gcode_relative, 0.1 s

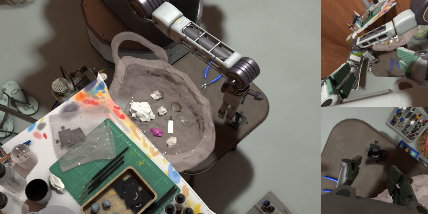R 733 -179 501, 4 0 -100, 28 -96 2, 75. L 488 16 791, 48 -71 -51, -86 -29 -41, 112. Camera 980 -718 1698, -31 27 -91, 64 77 1

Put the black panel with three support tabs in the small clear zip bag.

T1 G91 G1 X0.0 Y-0.1 Z-4.3
T2 G91 G1 X0.5 Y-0.1 Z-4.0
